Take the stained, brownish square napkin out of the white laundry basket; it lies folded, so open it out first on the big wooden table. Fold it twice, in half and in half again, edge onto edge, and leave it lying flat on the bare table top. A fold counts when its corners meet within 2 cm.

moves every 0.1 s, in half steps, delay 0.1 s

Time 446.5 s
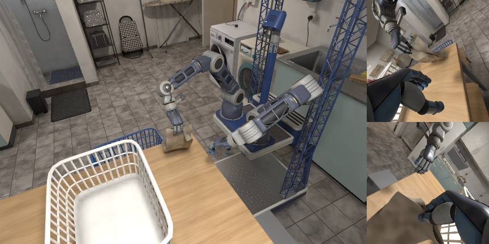C539 R480687463500600498541498409000t512532606i516544606m502541607r489539602e528632539 L528699435492600504590509457048t513491605i518431606m504431606r490430602e620635461

R474434565496500498500
R472442569
R470448574496500498500
R469454577
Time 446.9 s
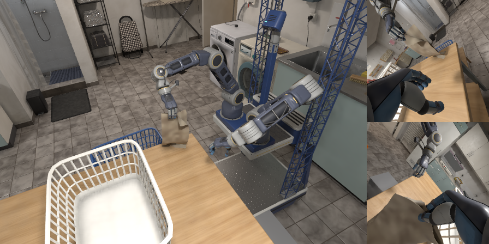C539 R474672477502600495541495409000t512532606i516544606m502541607r489539602e528630545 L528699435492600504590509457048t513491605i518431606m504431606r490430602e620635461

R467460581496500498500
R465468582496500498500
R465478582496500498500
R470490574e479504531
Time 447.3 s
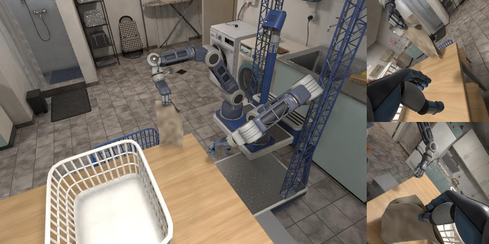C539 R466663494503600493540492409000t512532606i516544606m502541607r489539602e525629551 L528699435492600504590509457048t513491605i518431606m504431606r490430602e620635461

R474498565497500499500
R478502553
R483504541
R488504531
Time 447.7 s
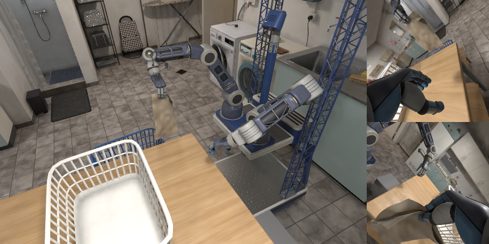C539 R460662508504599490540490409000t512532606i516544606m502541607r489539602e522630557 L528699435492600504590509457048t513491605i518431606m504431606r490430602e620635461

R494504520
R498502513
hold
hold
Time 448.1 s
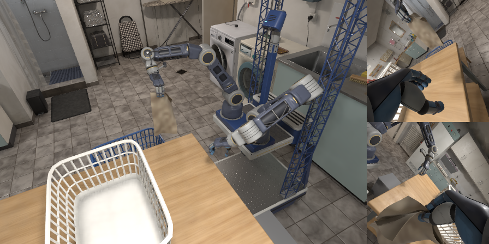C539 R458664512504599491540490409000t512532606i516544606m502541607r489539602e520630558 L528699435492600504590509457048t513491605i518431606m504431606r490430602e620635461

hold
hold
hold
hold
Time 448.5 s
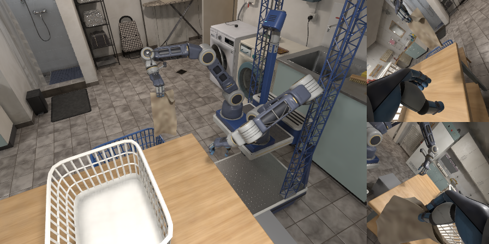C539 R458664513504599491540490409000t512532606i516544606m502541607r489539602e521630558 L527699435492600504590509457048t513491605i518431606m504431606r490430602e620635461

hold
hold
hold
hold
